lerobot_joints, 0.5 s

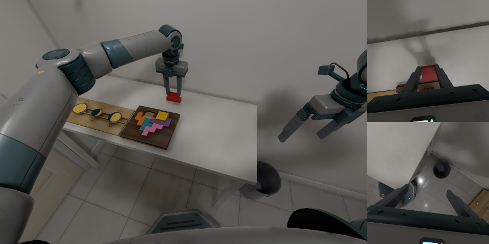R joints 85 88 -76 138 -83 96 -129, 358 -429 148, 0 0 -100, 0 -100 0, 128. L joints 86 7 -89 67 86 -89 37, 703 -17 72, 1 0 -100, -38 -92 0, 46. Torso joints 630. Camera 130 -11 568, 61 -6 -79, -10 -100 0
{"right_j1.pos": 85.3, "right_j2.pos": 87.8, "right_j3.pos": -76.2, "right_j4.pos": 138.4, "right_j5.pos": -83.3, "right_j6.pos": 96.1, "right_j7.pos": -129.1, "right_grip.pos": 100, "left_j1.pos": 86.4, "left_j2.pos": 7.1, "left_j3.pos": -88.7, "left_j4.pos": 66.7, "left_j5.pos": 85.9, "left_j6.pos": -89.0, "left_j7.pos": 37.2, "left_grip.pos": 36, "t1.pos": 630.3}

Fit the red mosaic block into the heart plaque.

{"right_j1.pos": 85.2, "right_j2.pos": 87.9, "right_j3.pos": -76.2, "right_j4.pos": 138.3, "right_j5.pos": -83.4, "right_j6.pos": 96.0, "right_j7.pos": -129.2, "right_grip.pos": 100, "left_j1.pos": 86.6, "left_j2.pos": 23.6, "left_j3.pos": -88.6, "left_j4.pos": 90.4, "left_j5.pos": 86.7, "left_j6.pos": -89.9, "left_j7.pos": 44.7, "left_grip.pos": 28, "t1.pos": 630.4}
